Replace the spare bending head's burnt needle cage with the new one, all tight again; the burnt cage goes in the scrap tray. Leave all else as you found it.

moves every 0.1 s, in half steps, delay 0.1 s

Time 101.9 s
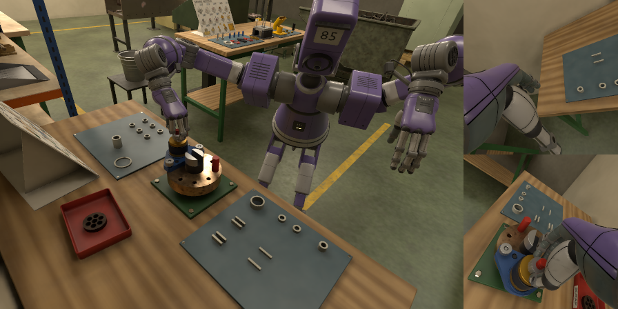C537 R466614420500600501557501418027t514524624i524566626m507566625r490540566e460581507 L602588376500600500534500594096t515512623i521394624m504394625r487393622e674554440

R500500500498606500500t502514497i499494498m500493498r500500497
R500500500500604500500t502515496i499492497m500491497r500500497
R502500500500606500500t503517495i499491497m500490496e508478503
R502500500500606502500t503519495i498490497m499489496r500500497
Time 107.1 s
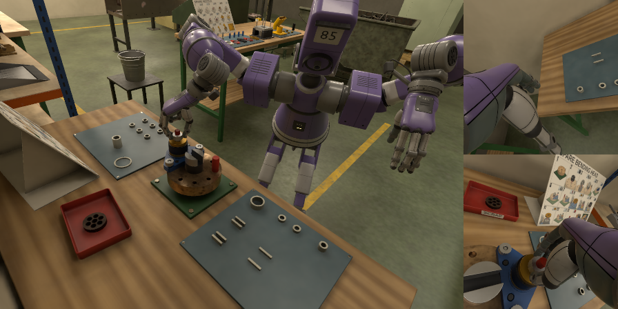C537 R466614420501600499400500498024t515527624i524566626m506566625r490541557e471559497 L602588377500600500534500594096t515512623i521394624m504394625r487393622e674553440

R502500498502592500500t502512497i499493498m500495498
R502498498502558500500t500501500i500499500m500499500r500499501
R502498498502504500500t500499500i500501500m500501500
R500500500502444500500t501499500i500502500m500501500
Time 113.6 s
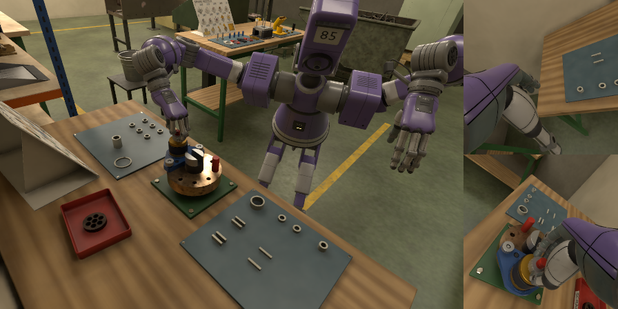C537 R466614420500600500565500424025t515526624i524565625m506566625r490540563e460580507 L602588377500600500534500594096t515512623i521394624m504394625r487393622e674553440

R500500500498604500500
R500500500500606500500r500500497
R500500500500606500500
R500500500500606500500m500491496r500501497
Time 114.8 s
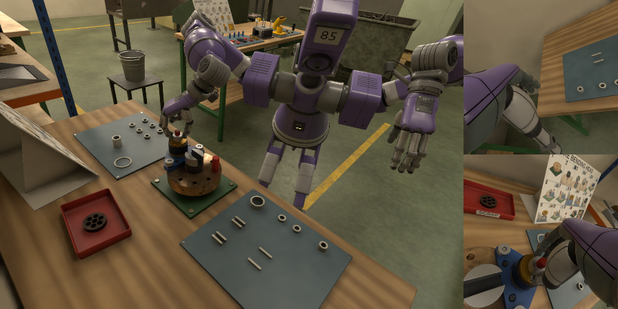C537 R466615420500600500400500504024t515527624i524566625m506566625r490542556e475556492 L602588377500600500534500594096t515512623i521394624m504394625r487393622e674554440

R502500500502562502500t500503500i500498500m500499500r500500501
R502500500502514500500t500499500i500501500m500501500r500499501
R500500500500452500500t500499500i500501500m500501500
R500500502498406500500t500498500i500502500m500501500
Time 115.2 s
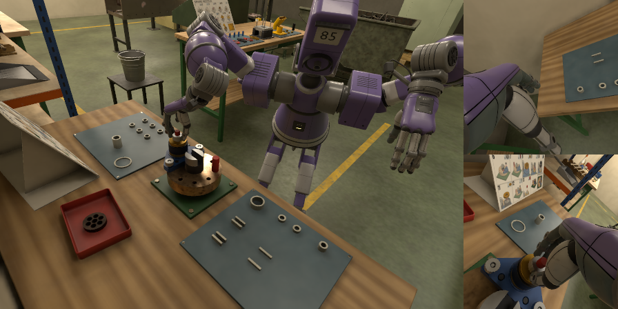C537 R466615420500600500412500548026t514526625i524567626m506568626r490542557e481554481 L602588376500600500534500594096t515512623i521394624m504394625r487393622e674554440

R500500502498390500500t500498500i500502500m500502500
R500500500500384500500t500496500i500503500m500503500
R500500500500384500500t500497500
R500500500500386500500t500499500i500502500r500499504
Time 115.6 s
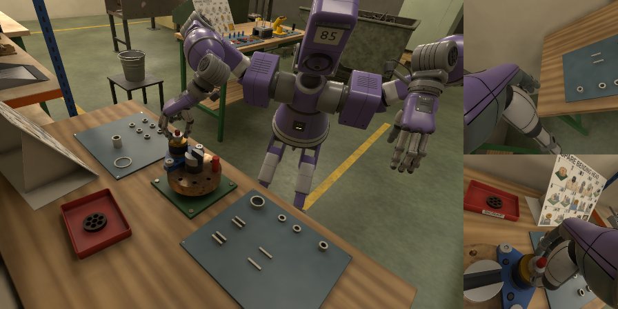C537 R466615420500600500403500475032t515523625i524570626m506570626r490542557e471558499 L602588377500600500534500594096t515512623i521394624m504394625r487393622e674554440

R500500500500386500500r500499505e451592576
R500500500498388498500r500499506
R498500500498390498500m500501500r500500505
R498500500498394498500r500500504
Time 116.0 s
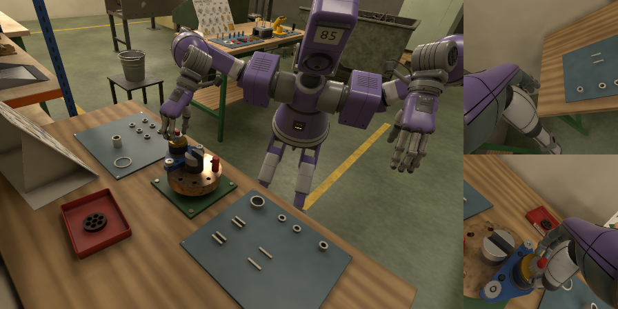C537 R466615420500600501452501412035t515522625i524572626m506571626r490540562e462575515 L602588377500600500534500594096t515512623i521394624m504394625r487393622e674553440

R498500500500394500500
R498500500500394500500t500502500i500497500m500498500
R498500500500392498500t500506500i500494500m500494500
R498500498500394498500i500494500
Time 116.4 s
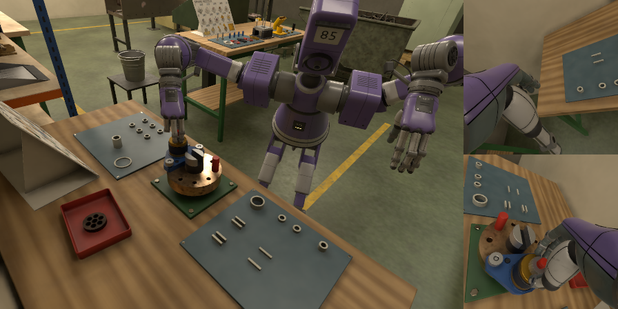C537 R466615420499600501527501404034t515522625i524571626m506572626r490540566e460581514 L602588377500600500534500594096t515512623i521394624m504394625r487393622e674553440

R501500496498426498500t500505500i500494500m500494500
R502500498498476500500t500503499i499497499m500498499
R500500502500502500500t500513497i499495498m500496498r500500498
R500500500500508500500t501520494i498492497m500494497r500500497
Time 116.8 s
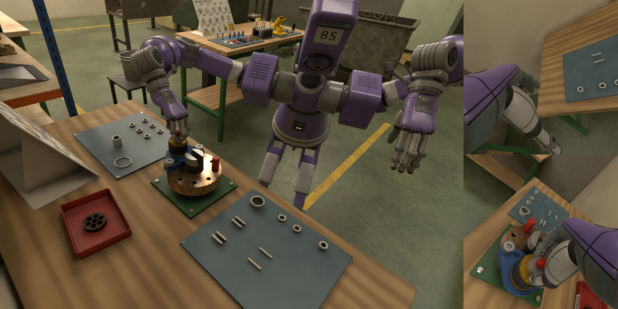C537 R466615420500600500570500429027t515524625i524566626m506566626r490540566e460579505 L602588377500600500534500594096t515512623i521394624m504394625r487393622e674553440

R500500500502538500500t502522493i499491497m500492496
R500500500502578502500i499490498m500491497r500500497
R500500500500602500500t502521494r500500497e498516558
R500498500498606500500i498490497
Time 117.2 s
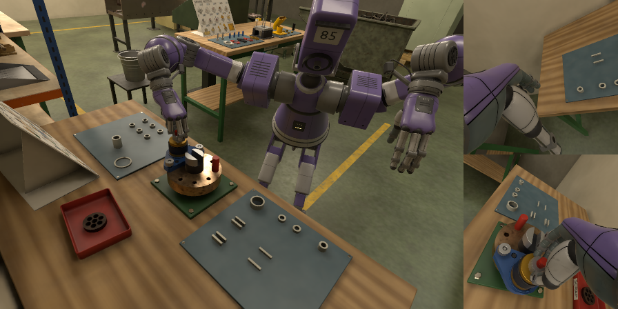C537 R466615420500600501547501412024t515527624i524566625m506566625r490540562e460580511 L602588377500600500534500594096t515512623i521394624m504394625r487393622e674553440

R500500500498606500500r500500497
R500500498500604500500
R500500498500606500500e517448480
R500500500500610500500r500501498
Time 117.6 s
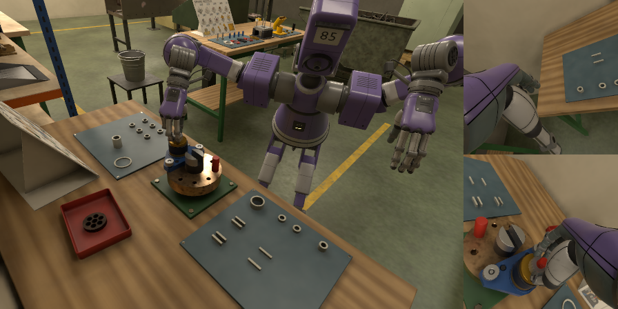C537 R466615420500600500472500404024t514527624i524566625m506566625r490540559e461578517 L602588377500600500534500594096t515512623i521394624m504394625r487393622e674554440

R500500500500610500500
R500500500500612500500
R500500500500612500500t504520494r500501499
R500500500500610500500
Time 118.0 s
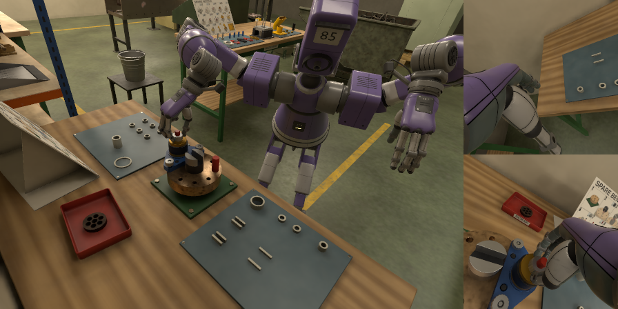C537 R466615420500600500412500453024t514527624i524566625m506566625r490541557e469562505 L602588377500600500534500594096t515512623i521394624m504394625r487393622e674554440

R500500500500610500500e550464402
R500498500500612500500t502519494r500501499e533494404
R500498500500586500500t501509498i499495499m500496499
R500500500500548500500t499500500i499500500m500501500r500499500e509510461
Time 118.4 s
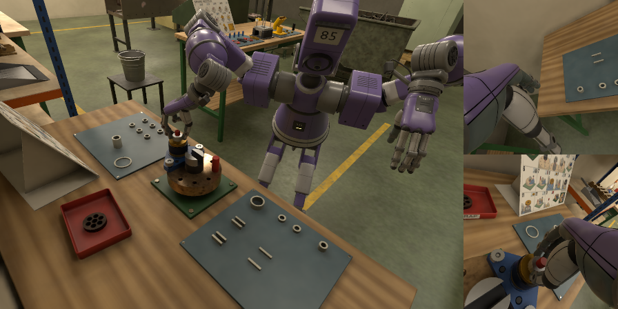C537 R466615420500600499405500532024t515527624i524566625m506566625r490542556e478554486 L602588377500600500534500594096t515512623i521394624m504394625r487393622e674553440

R502500500500518500500t500499500i500501500r500499501
R502500500500504500500t501499500i500502500m500502500
Rt501498500i500502500m500502500
R500500500t500497500i500503500m500503500
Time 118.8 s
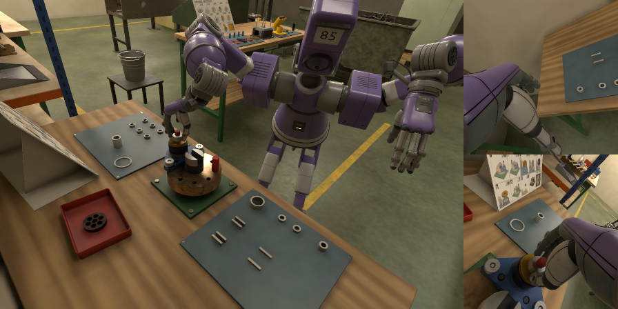C537 R466615420500600500414500551029t515525624i524568626m506569626r490542556e479556481 L602588377500600500534500594096t515512623i521394624m504394625r487393622e674554440

Rt500496500i500503500m500503500
Rr500500501
R498500500500472500500t500499500r500499505
R498500500500426500500r500499505
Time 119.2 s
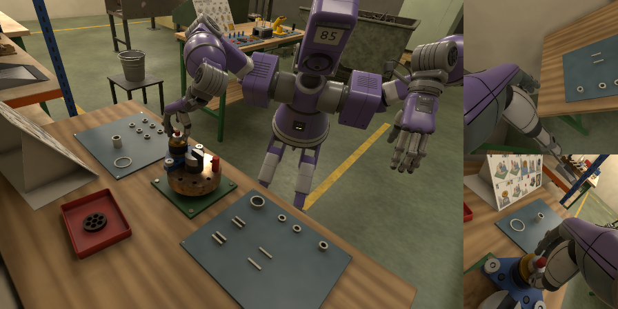C537 R466615420500600500413500550036t515521624i524572626m506572626r490542557e479556481 L602588377500600500534500594096t515512623i521394624m504394625r487393622e674554440

R500500502500394500500r500499506
R502498502500386500500r500499505
R500500500500386500500
R500500500500386500500
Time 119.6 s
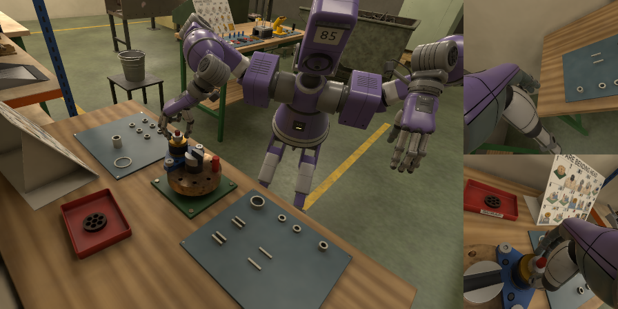C537 R466615420500600500403500477036t515521624i524572626m506572626r490540565e472558496 L602588377500600500534500594096t515512623i521394624m504394625r487393622e674554440

R500500500498386500500r500500501
R500500500498386498500e460588569
R500500500500390498500
R498502500500396500500
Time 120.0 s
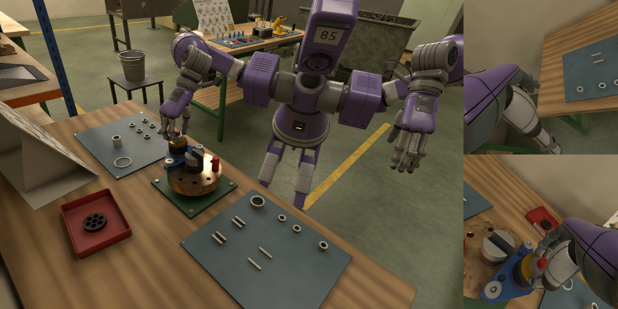C537 R466615420500600501451501413036t515521624i524572626m506572626r490540566e462574513 L602588377500600500534500594096t515512623i521394624m504394625r487393622e674554440

R498500500498394500500
R498500500500398498500
R498500500500396498500t500504500i500495500m500495500
R500500500500390498500t500506500i500494500m500494500
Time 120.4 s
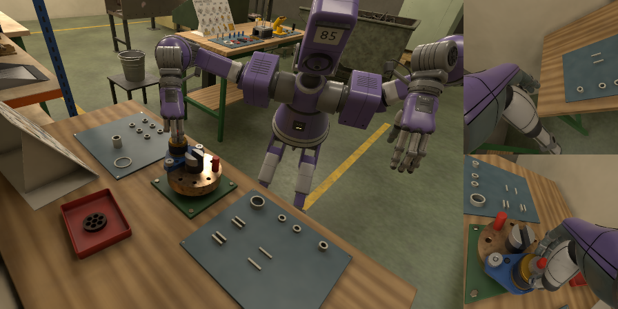C537 R466615420499600501524501403035t515521624i524572626m506572626r490540566e460582515 L602588377500600500534500594096t515512623i521394624m504394625r487393622e674554440

R500500498498402498500i500494500m500494500
R500500498498446498500t500505500i500494500m500499500
R500500500500490500500t500503499i500498499m500498499
Rt500512497i499496498m500496498r500500499
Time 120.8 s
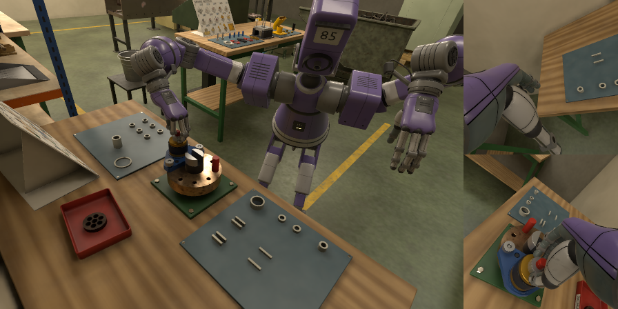C537 R466615420501600500570499429027t516525625i524566626m506567626r490540566e460579505 L602588377500600500534500594096t515512623i521394624m504394625r487393622e674553440

R500500500500516500500t500516495i498493497m500492497r500500497
R500500500500554500500t501515496
R500500500502592500500t501515496r500500497e496518558
R500500500500606500500t501516496i499492498r500500497
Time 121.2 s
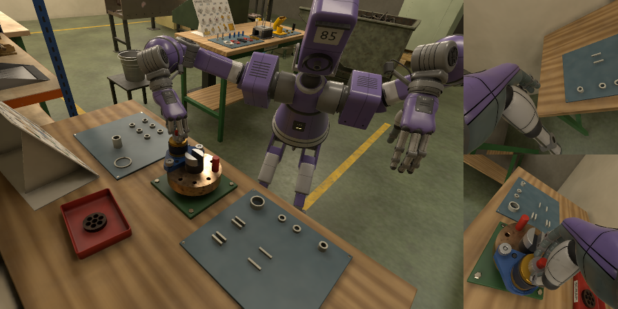C537 R466615420500600500549500413025t515526624i524566625m506566625r490540563e460580509 L602588377500600500534500594096t515512623i521394624m504394625r487393622e674554440

R500500500500608500500t502518495i499491498m499491497
R500500500500604500500t503520495i499490498m499490497r500500497
R500500500500604500500t503520494
R500500500500610500500m500490496r500501497e518444472
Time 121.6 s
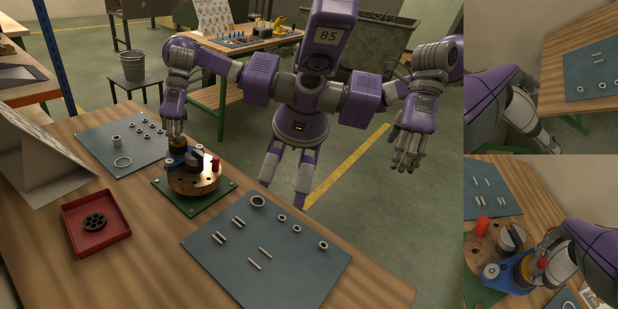C537 R466615420501600500475501403024t514527624i524565625m506566625r490540560e460580517 L602588377500600500534500594096t515512623i521394624m504394625r487393622e674554440

R500500500500610500500i498490497
R500500500500612500500
R500500500500612500500r500501499
R500500500502610500500
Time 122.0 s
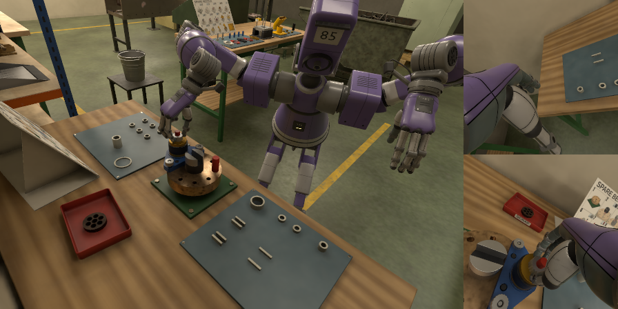C537 R466615420501600500413500451024t515527624i524566625m506566625r490541557e466566508 L602588377500600500534500594096t515512623i521394624m504394625r487393622e674553440

R500500500502610500500e550452402
R500500500500610500500r499501499
R502500500500604502500t502515496i499492498m500493498r500501499
R502500500500572502500t501505499i500497499m500498499
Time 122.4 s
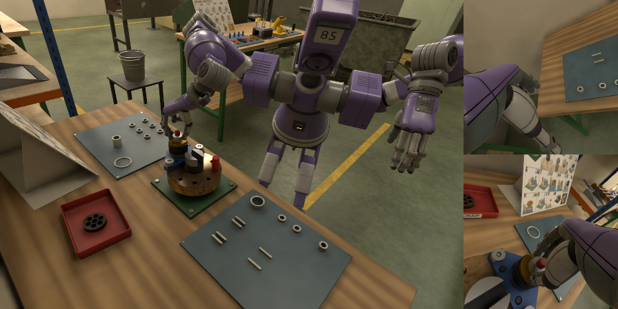C537 R465615420500600499404501528024t515527624i524565625m506566625r490542556e476555489 L602588377500600500534500594096t515512623i521394624m504394625r487393622e674553440

R502500500500528500500t500499500i500501500m500501500r501499501
R500500500500464498500i499501500m500501500r500499501
R500500500500414500500t500498500i499502500m500501500
R500500502500390500500t500498500i500502500m500502500
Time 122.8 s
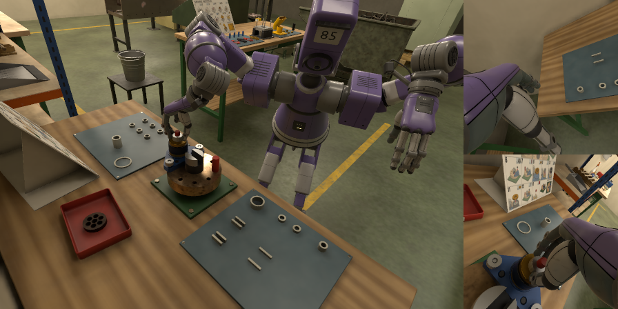C537 R466615420500600500405500531028t515525624i524568626m506568626r490542557e479555483 L602588377500600500534500594096t515512623i521394624m504394625r487393622e674553440

R500500502500386500500t500496500i500504500m500504500
R500500500500384500500t500497500e442564599
R500500500498386500500r500499503
R500500500498386498500r500499505
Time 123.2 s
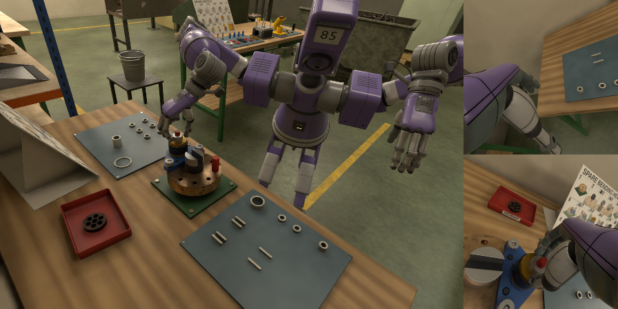C537 R466615420500600501413500451035t515522624i524571626m506572626r490542557e468562503 L602588377500600500534500594096t515512623i521394624m504394625r487393622e674553440

R500500500500384498500r500499506
R498498500498390500500r500499505
R498500500498396500500r500500504
R498500500500396498500
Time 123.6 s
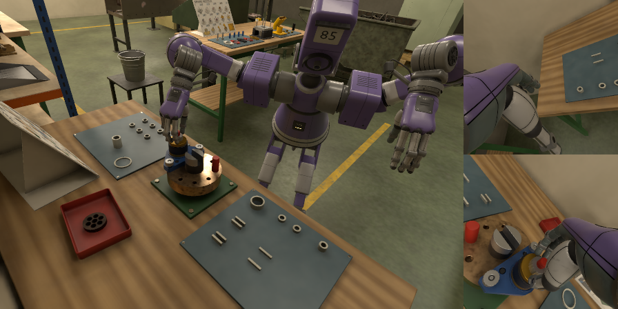C537 R466615420500600500476500403036t515521624i524572626m506572626r490540564e461578516 L602588377500600500534500594096t515512623i521394624m504394625r487393622e674553440

R498500500500396498500t500501500i500498500m500499500r500500502
R498500498498394498500t500505500i500494500m500494500
R498500500500388500500
R500500498498418500500t500505500i500494500m500494500
